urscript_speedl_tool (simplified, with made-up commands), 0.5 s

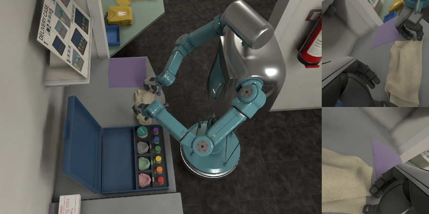R -8 1438 1038, 4 100 5, -83 0 55, 25, tips 15 27 124, 21 67 126, 4 67 125. L -51 1362 815, 0 100 0, 71 0 -70, 40, tips 15 -19 125, 21 -74 126, 4 -74 126. Base. Camera 1454, 3 84 54, 100 -4 0

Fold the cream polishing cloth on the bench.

right: speedl(in_tool([-0.002, -0.016, -0.002, 0.00, 0.00, 0.00]), a=5)
right: rq_move(239)
right: set_thumb([0.000, 0.011, 0.000])
right: set_index([0.000, -0.009, 0.000])
right: set_middle([0.000, -0.014, 0.000])
left: speedl(in_tool([0.000, 0.000, 0.000, 0.00, 0.00, 0.00]), a=5)
left: rq_move(149)
left: set_thumb([0.000, 0.000, 0.000])
left: set_index([0.000, 0.000, 0.000])
left: set_middle([0.000, 0.000, 0.000])
set_base([0.000, 0.000, 0.000])
